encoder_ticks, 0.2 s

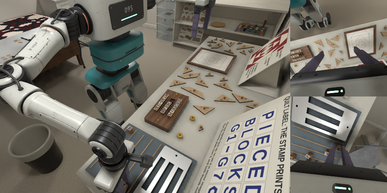R joints 75 63 -86 78 -95 79 -1, 494 -445 826, 0 0 -100, 30 -96 0, 24. L joints 105 78 -83 123 -75 106 -132, 339 340 1037, 0 0 -100, 0 100 0, 128. Torso joints 358. Base. Camera 691 -540 1387, -49 56 -67, 77 63 -4
2902,2759,1067,2939,968,2951,2034,24,3240,2931,1107,3448,1194,3257,545,128,358,0,0,2048

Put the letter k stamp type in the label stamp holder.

2888,2755,1065,2933,964,2934,2033,24,3240,2931,1107,3448,1194,3257,545,128,358,0,0,2048
